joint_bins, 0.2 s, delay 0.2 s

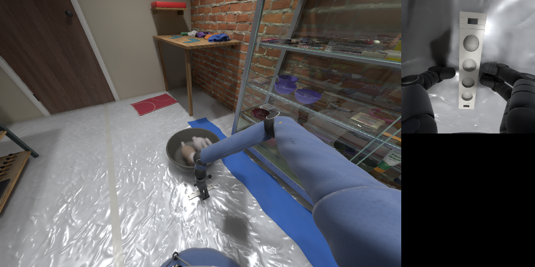R joints 79 14 -126 96 -53 -15 -36, 612 -2 4, 0 -1 -100, -90 -44 0, 50, tips 0 -37 160, 15 35 161, -15 35 161. Torso joints 146. Base. Head 0 40. Camera 139 -2 971, 76 0 -65, 0 -100 0

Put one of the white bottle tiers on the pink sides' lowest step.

128 126 128 125 126 134 126 67 128 132 127 128 124 128 128 125 128 128 128 128 128 128 128
